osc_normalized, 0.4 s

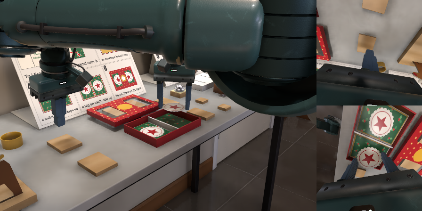R 467 -111 61, 0 1 -100, 83 56 1, 65. L 575 189 79, 13 0 -99, 1 100 0, 0. Base. Camera -86 539 398, 64 -67 -37, -73 -69 -1

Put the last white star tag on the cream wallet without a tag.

[0.002, 0.006, -0.020, 0.000, 0.000, 0.000, -0.14, 0.000, 0.000, 0.000, 0.000, 0.000, 0.000, 1.00, 0.000, 0.000, 0.000]
